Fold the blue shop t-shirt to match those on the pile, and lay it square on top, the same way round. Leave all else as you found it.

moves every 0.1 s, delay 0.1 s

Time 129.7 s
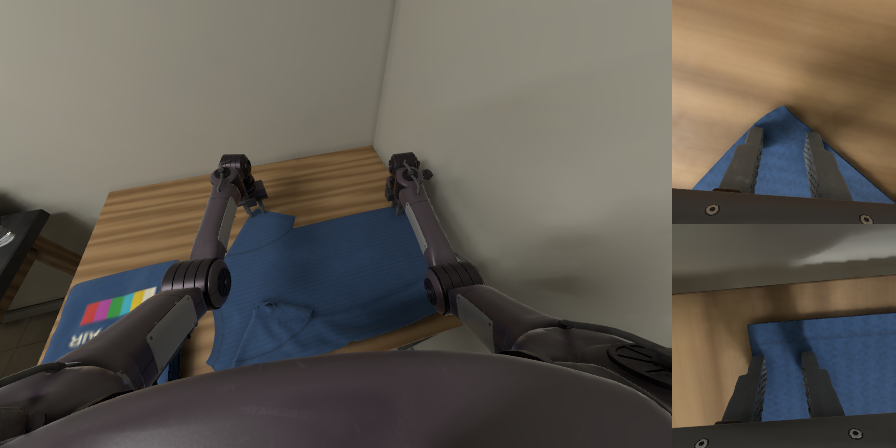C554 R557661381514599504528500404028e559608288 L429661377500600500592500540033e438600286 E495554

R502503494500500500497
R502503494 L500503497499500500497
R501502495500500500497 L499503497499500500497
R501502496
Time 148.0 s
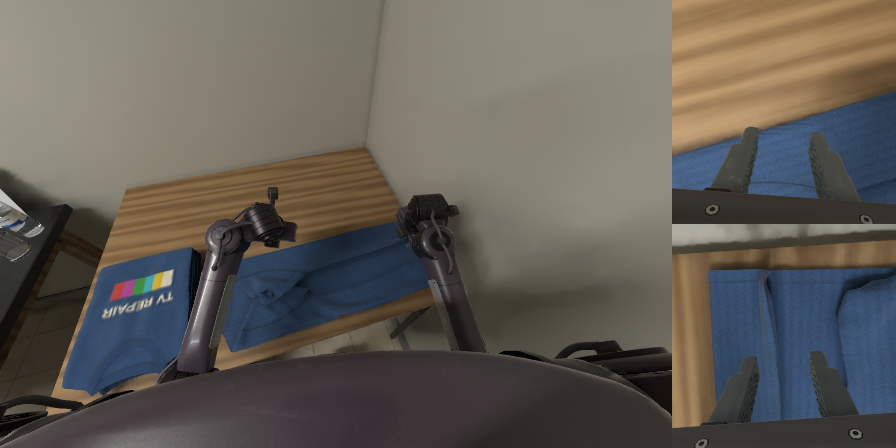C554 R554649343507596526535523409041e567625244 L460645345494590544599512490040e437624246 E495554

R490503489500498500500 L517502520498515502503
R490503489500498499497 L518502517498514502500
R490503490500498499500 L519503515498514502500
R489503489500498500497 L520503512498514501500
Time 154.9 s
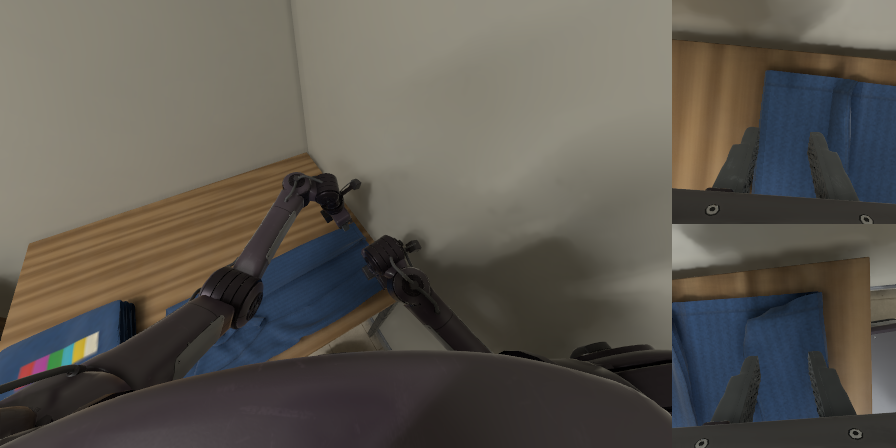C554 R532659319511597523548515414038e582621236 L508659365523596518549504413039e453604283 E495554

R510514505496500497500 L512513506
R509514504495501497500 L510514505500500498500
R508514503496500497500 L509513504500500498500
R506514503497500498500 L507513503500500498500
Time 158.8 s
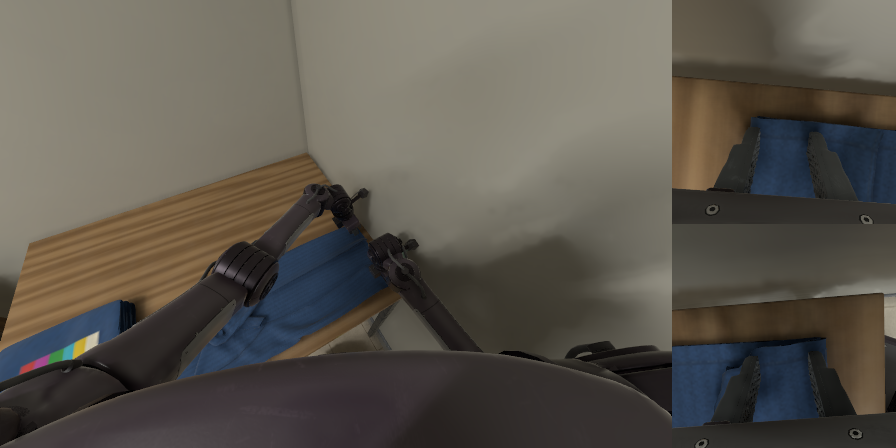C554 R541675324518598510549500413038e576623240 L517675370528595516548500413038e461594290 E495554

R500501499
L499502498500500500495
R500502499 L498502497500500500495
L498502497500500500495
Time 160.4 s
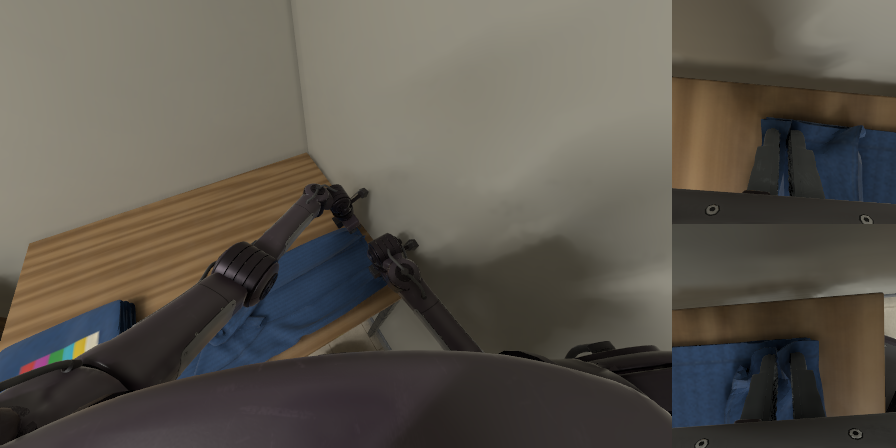C554 R540675324518598510549500413010e576623240 L517675370529594516548500413007e461594290 E495554

R500501499500500500505
R500501499500500500505
hold
R499501500500500500505
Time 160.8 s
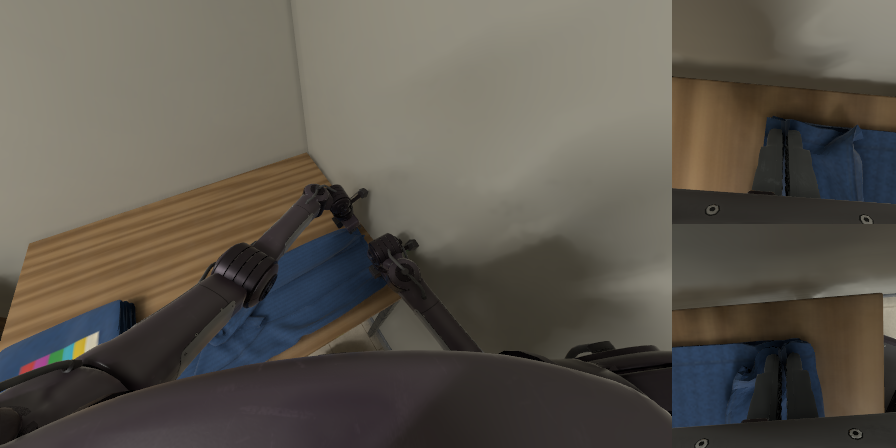C554 R541675323518598510549500413004e576623239 L517675370529594516549500413003e461594290 E495554

hold
hold
L499503497
hold
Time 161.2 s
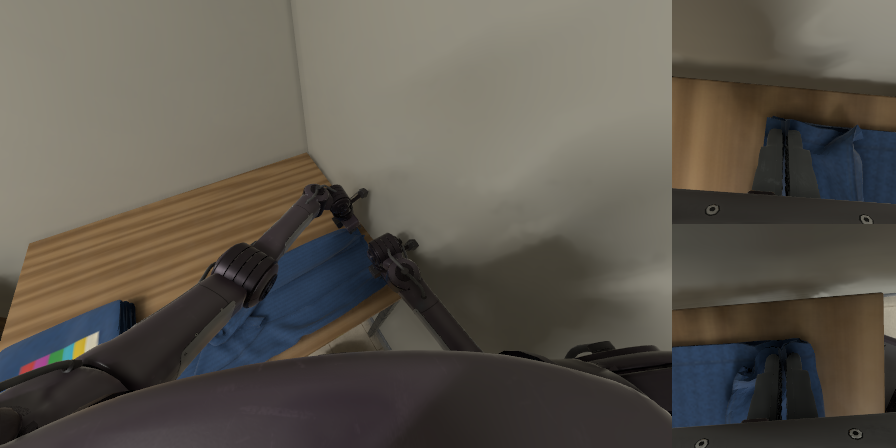C554 R540675324518598510549500413004e576623239 L517675370529594516549500413003e461594290 E495554

R500502499 L498502497
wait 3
R500501500
L499503497
hold
hold
R499497499501501500500 L498499497
R498493499501501501500 L498495497499501501500
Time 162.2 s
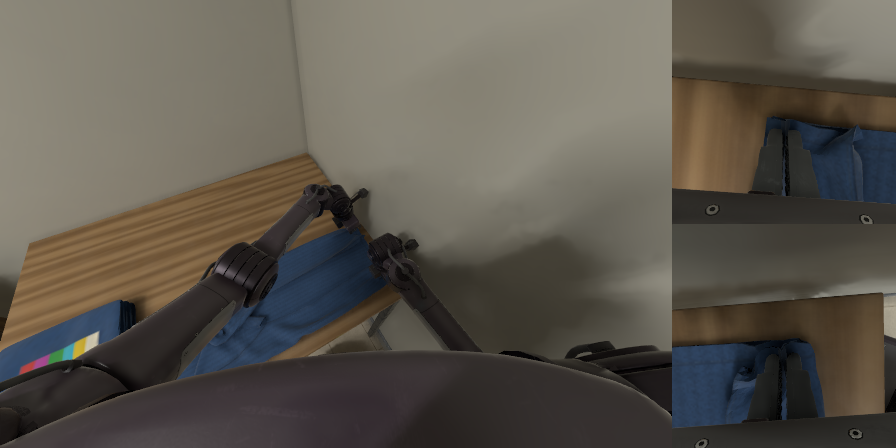C554 R541675324518598510549500413004e576623240 L517675370529594516549500413003e461594290 E495554

R497490498501502501500 L498491496499502501500
R496487497501502502500 L499487496500502500500
R495485496501502502500 L497486496500503500500
R493485494501503502500 L496484496500503501500
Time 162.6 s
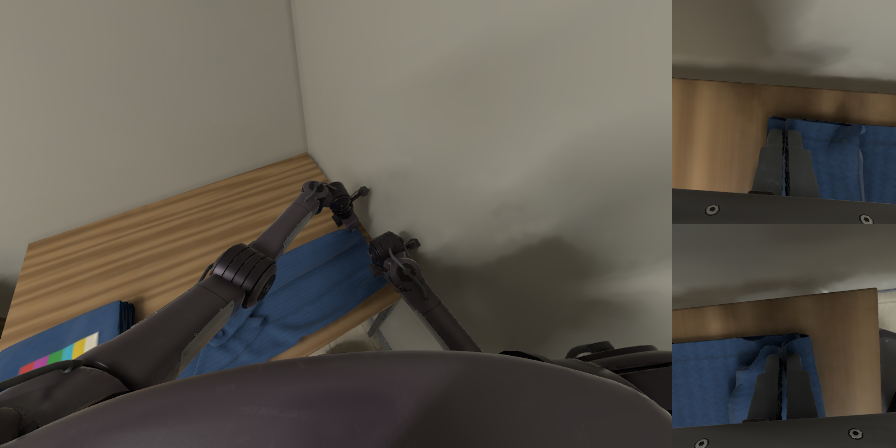C554 R539671323516598511546502411004e576623238 L517672369528595515547500412003e459595289 E495554

R492484494501503503500 L495483496500503501500
R490482494502504504500 L495483495499504501500
R488481493503505504500 L494481494499505502500
R487481492504506504500 L493480493499506503500
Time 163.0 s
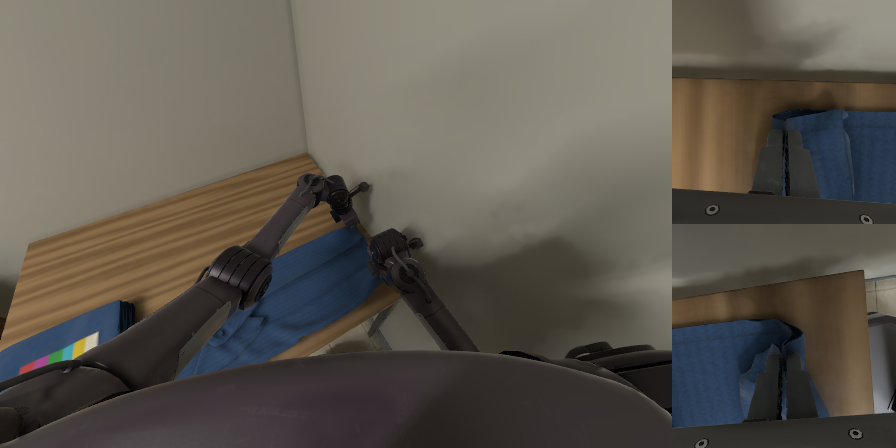C554 R537665321512599512543505410004e575623236 L515666368527595513543500410003e458596289 E495554

R484482490504506505500 L492482492499507503500
R482482488504506506500 L491482491499507503500
R481483487504505505500 L490482490498506503500
R480483487504505504500 L490482490499506502500
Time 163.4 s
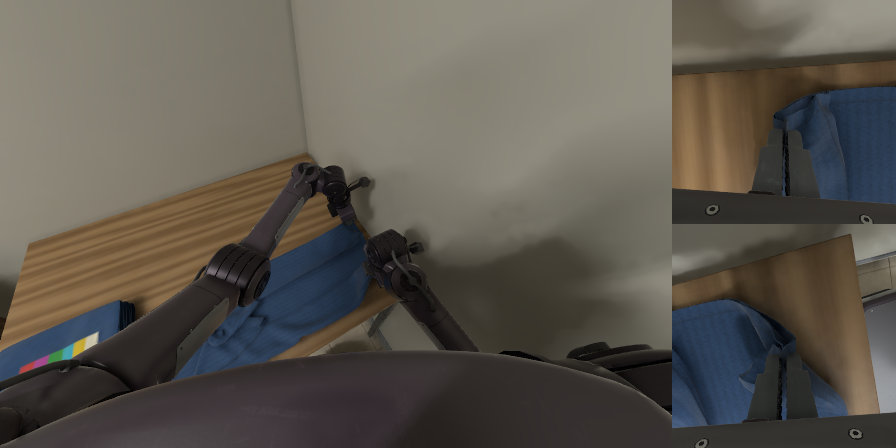C554 R530656317505598517533515407004e577623235 L512657365524597509533501406003e457595289 E495554

R481485488504505504500 L491484490499505502500
R482486488503505504500 L490487490499505502500
R483488489502504504500 L492488491499504502500
R486490491502503503500 L492489492499503502500e505497501
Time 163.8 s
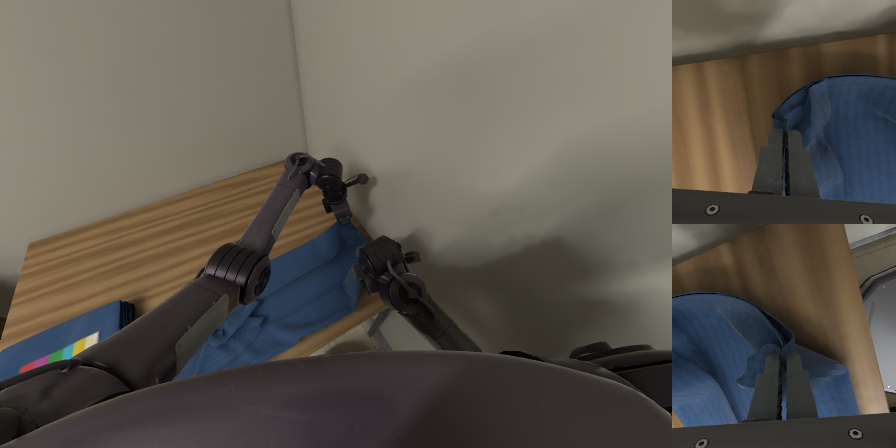C554 R522650312501597523524522405004e581621237 L508650361522597506525500403002e457594290 E495554

R491494494 L495493495499502501500e505498500
hold
hold
hold
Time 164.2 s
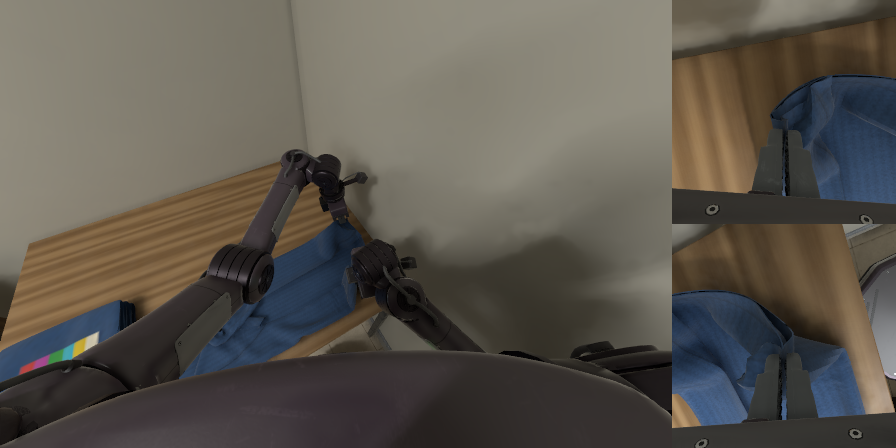C554 R518647309499597524521524405004e582621239 L506648360520598504522500403002e459594290 E495554

hold
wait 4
B499501503
B496506511
B492514524
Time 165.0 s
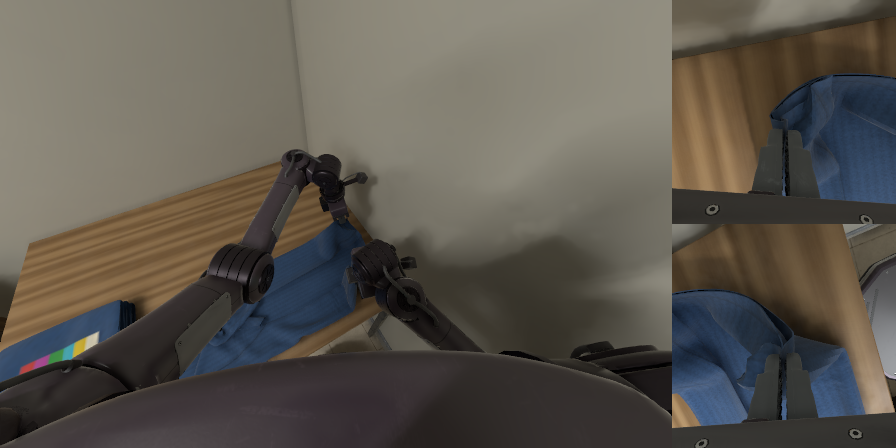C554 R518647309499597524521524405004e582621238 L506648360520598504522500403002e459594290 E495554

R497499498501500500500 B487522538
B482528550
B479533560
B476536567
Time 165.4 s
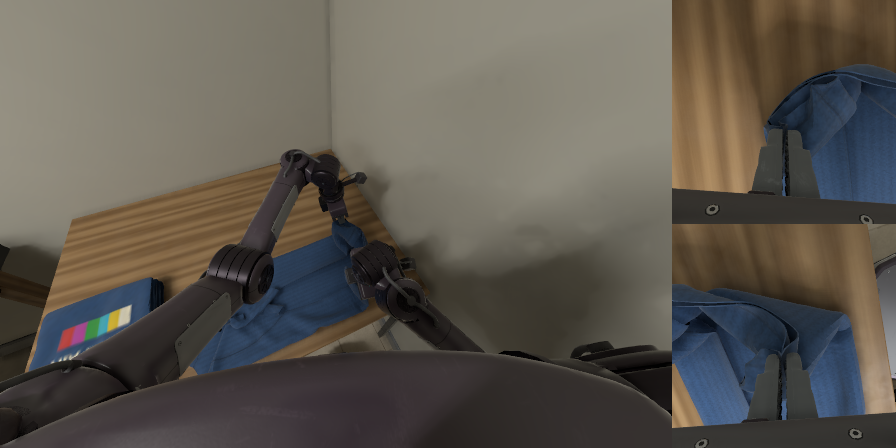C554 R517648309498597524521524405004e579621238 L505648359520598504522500403002e454594287 E495554

B474538571
B473539572
R500499498 B474539572
B475538570
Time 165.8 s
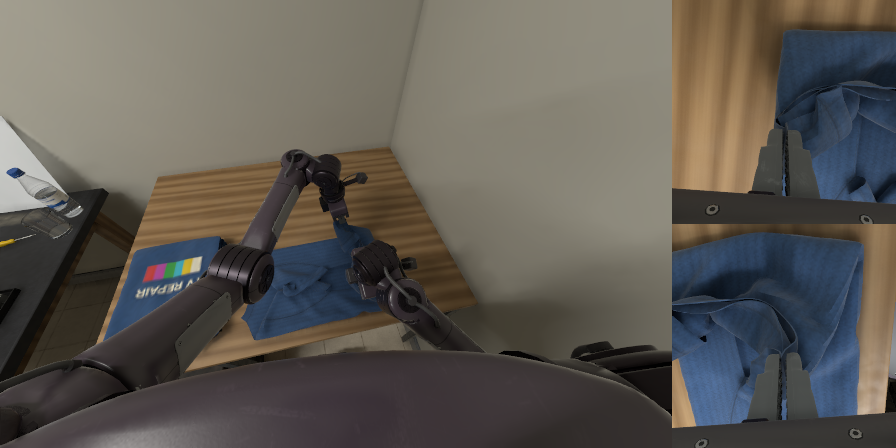C554 R518647309499597525521524405004e583621238 L506648359520598504522500402002e459594289 E495554

B477534563
B481530554
B485524544
B489517532
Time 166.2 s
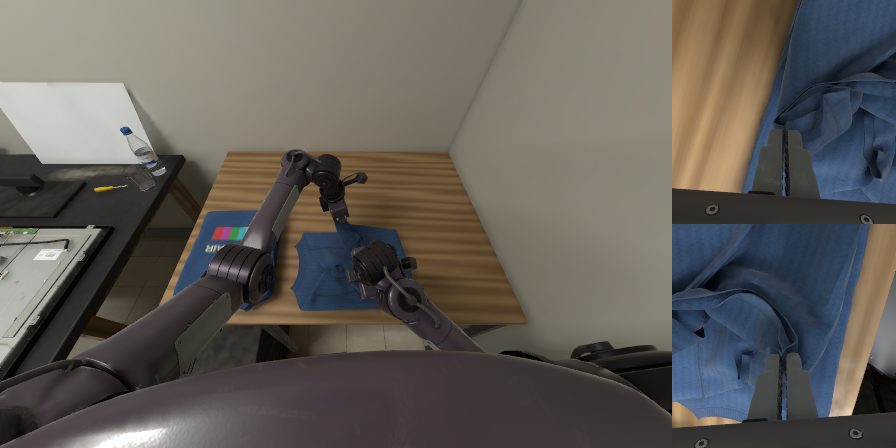C554 R519647309499597525521524405004e584621238 L507648360521598504522500402002e460594290 E495554

B494510518
hold
hold
hold
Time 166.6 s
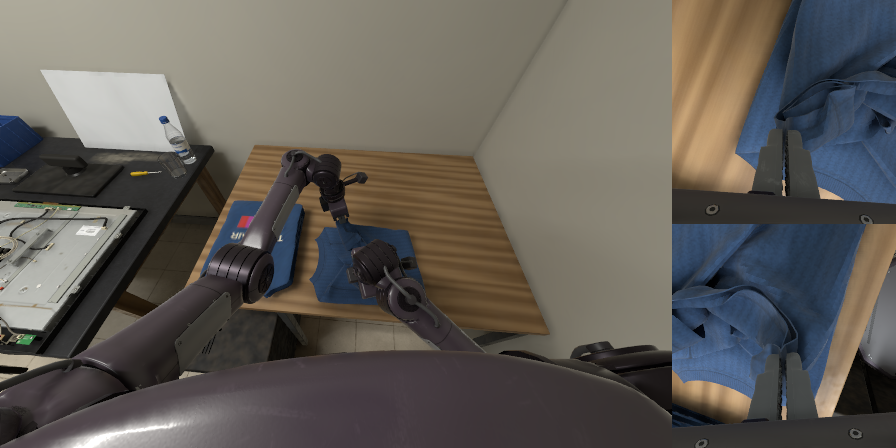C554 R519647310499597525521524405004e583621239 L507648360521598504522500402002e460594291 E495554

hold
hold
hold
hold
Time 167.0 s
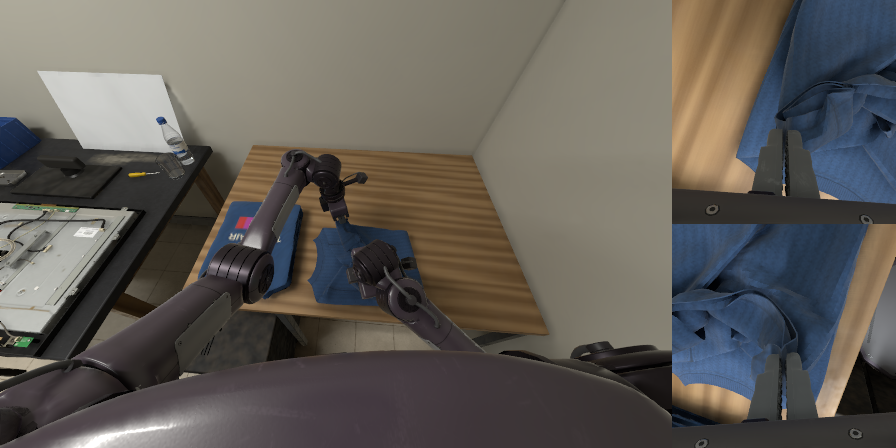C554 R518647309499597525521524405004e582621238 L506648360520598504522500402002e459594290 E495554

hold
hold
hold
R495500498501502499500 L498500499500502498500
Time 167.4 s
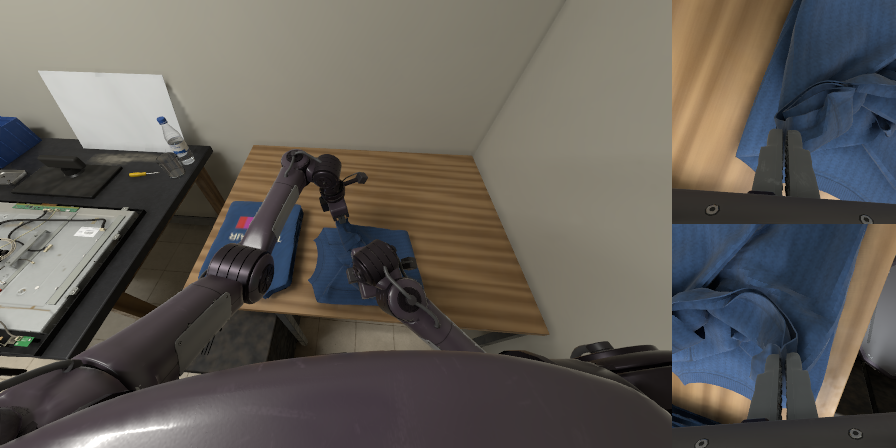C554 R518647309499597525521524405004e582621238 L506648360520598504522500402002e459594290 E495554

R491502498501504498500 L498501499501504497500
R489503500501506497500 L498502500501505496500
R488503499501507497500 L498503501500506495500
R488505499501508496500 L497504501500507494500
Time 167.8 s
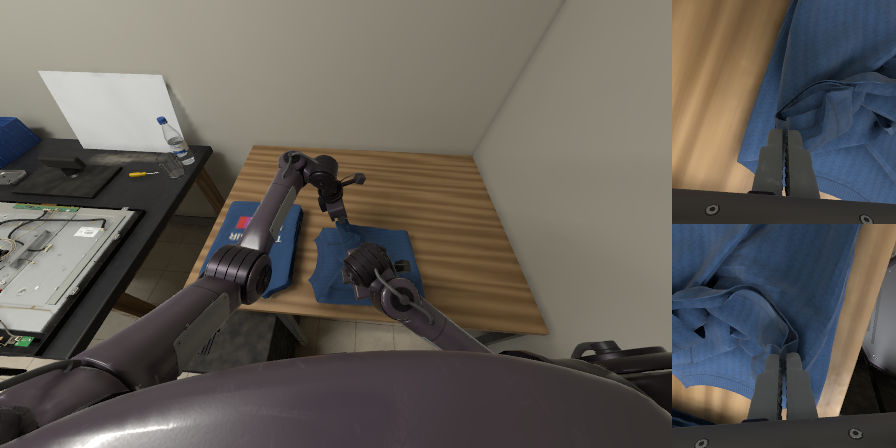C554 R515648309503597526516525405004e584620245 L506649360524597504517500401002e457595290 E495554

R487506499501508496500 L497505500501507494500
R486506498502509496500 L497506499501508493500
R486507498502510495500 L497507499501509493500
R487509499502510495500 L496508500501509493500
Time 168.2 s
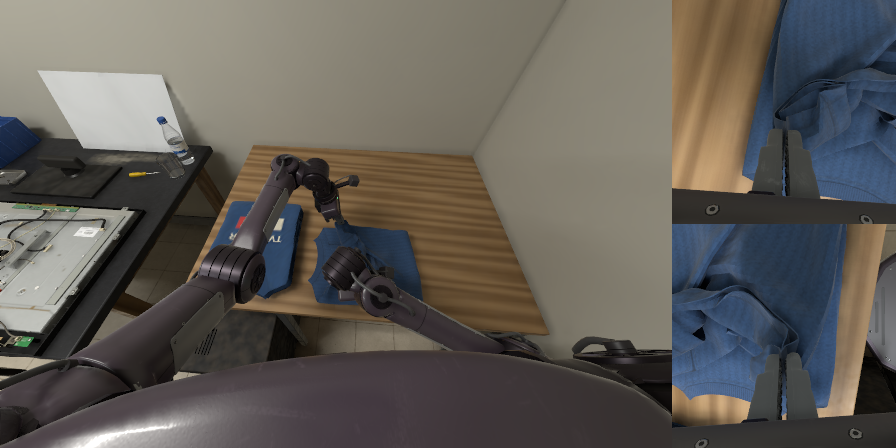C554 R510651309513595527506526404004e582619256 L505651361533594501506499400002e454595290 E495554

R487509499502510495500 L496508500500508493500
R488510499502509494500 L496509499500506492500
R489510499501506494500 L497510499500504491500
R490511499501504494500 L497511498500502491500
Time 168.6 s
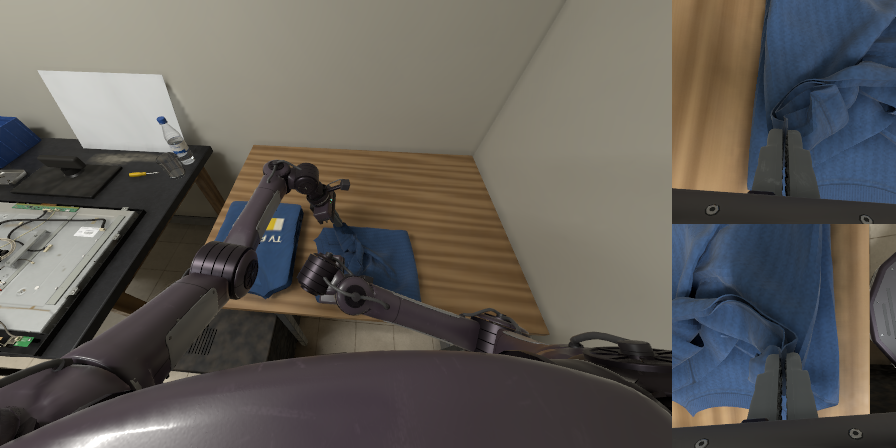C554 R505656309525593527494530405004e575619266 L504655361543590497494500400002e451594291 E495554

R490512500501503494500 L496511498500501492500
R492512500501502494500 L496512498500500492500
R493512499501502494500 L497511499500500492500
R493512499501502495500 L497511498500500494500
